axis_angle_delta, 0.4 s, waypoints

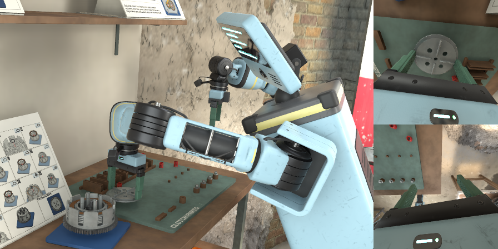R 417 -359 191, 0 0 -100, 11 -99 0, 100. L 537 139 51, 0 0 -100, 97 -25 0, 95. Base. Camera -59 1377 602, 31 -92 -24, -94 -34 9

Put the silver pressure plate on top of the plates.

right position: 0.0 0.0 0.0
left position: -0.2 5.3 7.8; rotation: -0.02 -0.02 1.00 5.8; gripper: 8.5
base: 0.0 0.0 0.0
